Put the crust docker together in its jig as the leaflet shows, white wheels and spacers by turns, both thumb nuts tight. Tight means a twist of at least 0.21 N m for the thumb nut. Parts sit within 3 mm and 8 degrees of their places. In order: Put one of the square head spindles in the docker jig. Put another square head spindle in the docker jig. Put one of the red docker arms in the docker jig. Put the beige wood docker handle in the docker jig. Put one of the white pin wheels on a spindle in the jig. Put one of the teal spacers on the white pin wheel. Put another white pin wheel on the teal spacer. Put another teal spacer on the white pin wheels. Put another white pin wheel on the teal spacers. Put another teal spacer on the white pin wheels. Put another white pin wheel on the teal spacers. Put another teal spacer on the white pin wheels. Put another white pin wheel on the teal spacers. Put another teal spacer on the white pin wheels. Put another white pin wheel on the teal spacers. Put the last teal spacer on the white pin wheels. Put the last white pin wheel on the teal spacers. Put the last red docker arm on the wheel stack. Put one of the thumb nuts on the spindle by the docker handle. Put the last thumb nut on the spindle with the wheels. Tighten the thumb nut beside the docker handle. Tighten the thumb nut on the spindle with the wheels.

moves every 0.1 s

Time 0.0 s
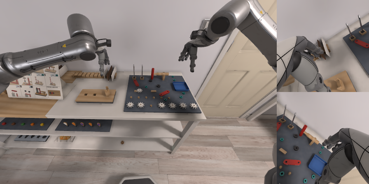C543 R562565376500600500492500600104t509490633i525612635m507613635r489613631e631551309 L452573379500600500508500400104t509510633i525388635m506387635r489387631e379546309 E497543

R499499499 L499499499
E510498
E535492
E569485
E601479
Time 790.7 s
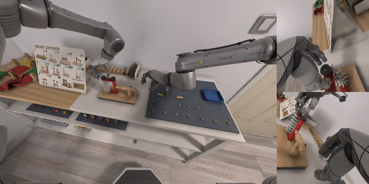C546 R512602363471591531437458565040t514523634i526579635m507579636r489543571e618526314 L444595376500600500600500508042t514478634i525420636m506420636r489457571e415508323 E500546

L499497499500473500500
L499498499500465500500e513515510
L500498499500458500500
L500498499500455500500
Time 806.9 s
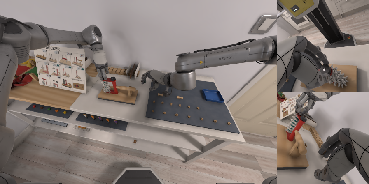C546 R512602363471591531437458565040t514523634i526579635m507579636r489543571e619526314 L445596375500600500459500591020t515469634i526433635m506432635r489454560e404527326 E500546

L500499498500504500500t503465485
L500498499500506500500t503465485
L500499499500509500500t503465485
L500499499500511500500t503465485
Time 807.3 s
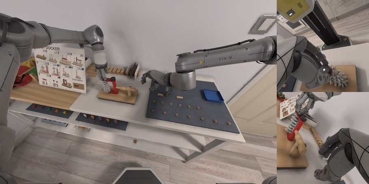C546 R512602363471591531437458565040t514523634i526579635m507579636r489543571e619526314 L444596376500600499468501595020t515469634i525432635m505433635r489454560e406526326 E500546

L501499499500511500500t503465485
L500499499500510500500t503465485
L500499498500508500500t503465485
L500499498501506500500t502465485
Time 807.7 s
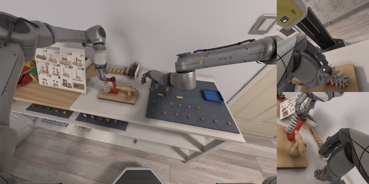C546 R512602363471591531437458565040t514523634i526579635m507579636r489543571e619526314 L444596376500600499480501598020t515469634i525432635m505433635r489454560e408527327 E500546

L500499498501504500500t502465485i498521492
Lt502465485
Lt502465485m501517492
Lt502465485
Lt502465485
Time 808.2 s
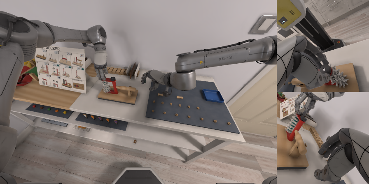C546 R512602363471591531437458565040t514523634i526579635m507579636r489543571e619526314 L444596376500600500481500598020t515469634i526432635m506432635r489454560e409526327 E500546

L500499499500502500500t502465485
L500499499500503500500t502465485
L500499498500505500500t502465485
L500498498500506500500t502465485
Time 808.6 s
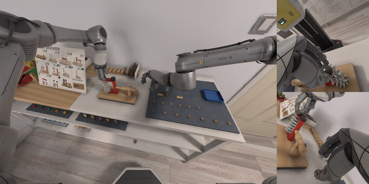C546 R512602363471591531437458565040t514523634i526579635m507579636r489543571e619526314 L445596376500600499484501599020t515469634i526432635m507432635r489454560e409526328 E500546

L500498498500506500500t502465485
L500499499501506500500t502465485
L500499499501506500500t502465485
L500499498500505501500t502465485
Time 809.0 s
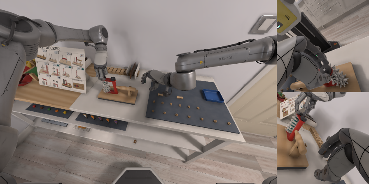C546 R512602363471591531437458565040t514523634i526579635m507579636r489543571e619526314 L445596376500600500491500600020t515469634i526432635m507432635r489454560e410526328 E500546

L499499498500504501500t502465485
Lt502465485
Lt502465485
Lt502465485
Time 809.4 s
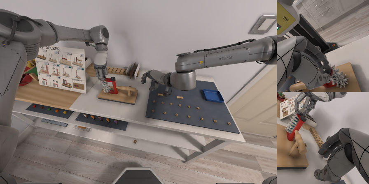C546 R512602363471591531437458565040t514523634i526579635m507579636r489543571e619526314 L444596375500600500494500600020t515469634i526433635m507432635r489454560e411526328 E500546

Lt502465485
Lt502465485
L500499499500502500500t502465485
L500499499500504500500t502465485m499517493
L500499498500506500500t502465485
L500499498500506500500t502465485
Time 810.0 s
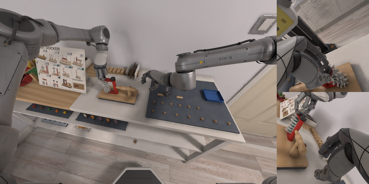C546 R512602363471591531437458565040t514523634i526579635m507579636r489543571e619526314 L444596376500600499498501600020t515469634i526432635m507432635r489454560e412526328 E500546

L500499499500507500500t502465485m499517492
L500499499500506500500t502465485
L500499498501505500500t501465485
L500499498501504500500t501465485
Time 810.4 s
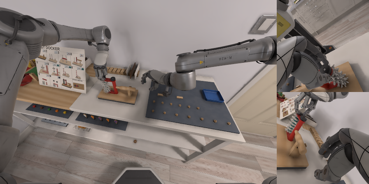C546 R512602363471591531437458565040t514523634i526579635m507579636r489543571e618526314 L445596375500600500505500600020t515469634i526432636m506433635r489454560e413525329 E500546

Lt501465485
Lt501465485m500515493
Lt501464485i496522491
Lt501464485
Lt500481494i497511496m500507497
Lt500500499i499500500m500500501
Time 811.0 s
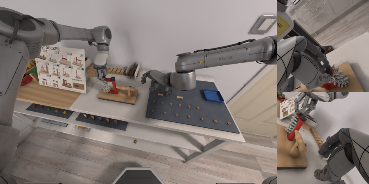C546 R512602363471591531437458565040t514523634i526579635m507579636r489543571e618526314 L445596375500600500507500600021t515469634i526431636m506434635r489454560e413525329 E500546

Lt500501500i500499500m500499500
hold
L499499499t500499500i500499500m500499499
Lt500500499i500499500
Lt499503500i500495500m500495500r500500501
Lt499507500i500492500m500489500r500502505
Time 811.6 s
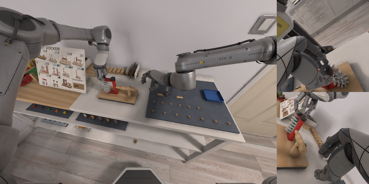C546 R512602363471591531437458565040t514523634i526579635m507579636r489543571e619526314 L445596376500600500507500600027t515472633i527428636m506431635r489454560e413525329 E500546

Lt499508501i499492500m501486500r500501506
Lt499504500m501492500r500501506
Lm501498500r500501506
hold
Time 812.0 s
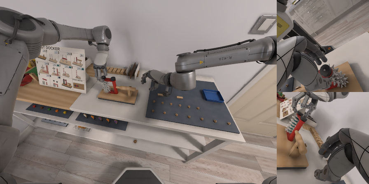C546 R512602363471591531437458565040t514523634i526579635m507579636r489543571e619526314 L445596376500600500507500600043t514479634i526421636m507419635r489456568e413525329 E500546

Lr500501503
hold
Lr500500501
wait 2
R501498498 L500495498
R502497497e504504498 L500490498
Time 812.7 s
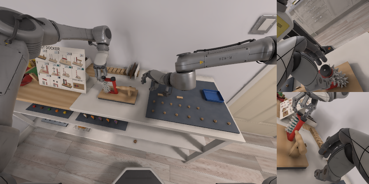C546 R513602363471591531437458565040t514523634i526579635m507579636r489543571e619526314 L445595375500600500507500600042t514478634i526421636m507420635r489456571e413525329 E500546

R504495495 L499483498
R506493493t500499500i500501500m500501500e508502494 L499477497t500502500i500498499m500498500
R508491491t499496500i500503500m500504500 L497470492500499500500t499503500i500496499m500497500
R510489490t500499500i500501500m500501500 L495468488500497500500t500502500i500498500m500498500
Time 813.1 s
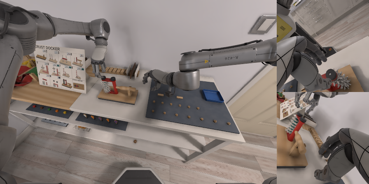C546 R515600361471591531437458565042t514522634i526580635m507580636r489543571e622527310 L444587374500600500507500600045t514480634i526419635m507419635r489456571e411520327 E500546

R512487488t499496500i500504500m500504500 L493473485500492500500t499504500i500496500m500496500
R514485486t500499500i500501500m500501500 L493481484499486500500t500502500i500498500m500498500e486490489
R515484485t499496500i500504500m500504500 L492484482499483500500t499505500i500495500m500495500
R516482485t500499500i499500500m500500499 L490484479500483500500t500501500i500499500m500499500
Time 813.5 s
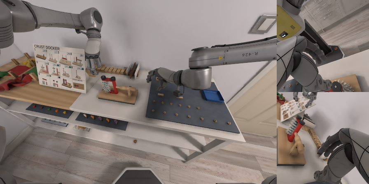C546 R521593356471590531437457565048t513519634i526583635m507583636r489543571e628521303 L441577368499600500490500599052t513483634i526415635m507415635r489456571e404513321 E500546

R516482485t499496500i500504500m500504500 L489484476500483499500t499504500i500496500m500496500
R516484485t500499500i500501500m500501500 L489485475500482499500t500501500i500499500m500499500
R514486486t499496500i500504500m500504500 L489484475499483499500t499505500i500495500m500496500
R513488488t500499500i500501500m500501500 L490485477499484500500t500501500i500499500m500499500
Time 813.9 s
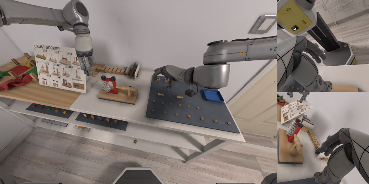C545 R528587350471590531437457565053t513516634i526585635m507586636r489543571e634516293 L437570359500600500465500594058t513486634i526412635m507412635r489456571e392508311 E500546

R511490490t499496500i500504500m500504500 L491487480499486500500t499504500i500496500m500496500
R509491491t500499500i500501500m500501500 L492489483500488499500t500501500i500499500m500499500
R507492493t499496500i500504500m500504500 L493491486500490499500t499504500i500496500m500496500
R506493495t499494500i500506500m500506500 L494492488499492500500t499507500i500494500m500493500
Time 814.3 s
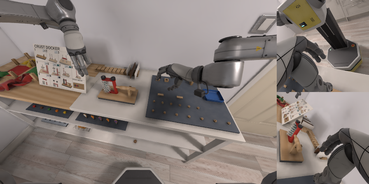C545 R532583347471591531437457565059t512513634i526588635m507588636r489543571e637513286 L434566352500600500449500586064t512489634i526409635m507409635r489456571e383506303 E500546

R504495496t499491500i500510500m500510500 L496494492499495500500t498510500i500490500m500490500
R502497497t498489500i500511500m500511500 L498496495500497500500t498510500i500490500m500490500
R501499498t498490500i500510500m500510500 L499498497
hold
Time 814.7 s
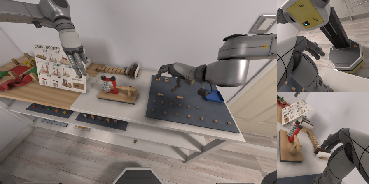C545 R533582346471591531437458565084t510501634i526601636m507601636r489543571e637512283 L433564350500600500444500583087t510501634i526397635m507398635r489456571e381505300 E500546

hold
hold
hold
hold
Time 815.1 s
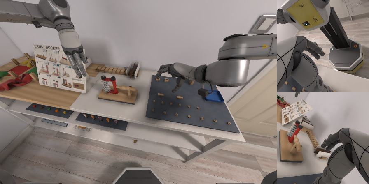C545 R533582346471591531437458565089t510498634i526604636m507604636r489543571e637512283 L433564349500600500444500583089t510502634i526397635m507397635r489456571e381505300 E500546

hold
hold
hold
hold
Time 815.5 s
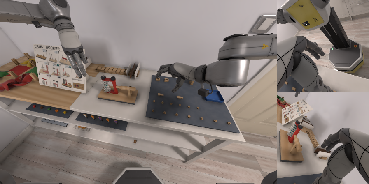C545 R533582346471591531437458565089t510498634i526604636m507604636r489543571e637512283 L433564349500600500444500583089t510502634i526397635m507397635r489456571e381505300 E500546

done
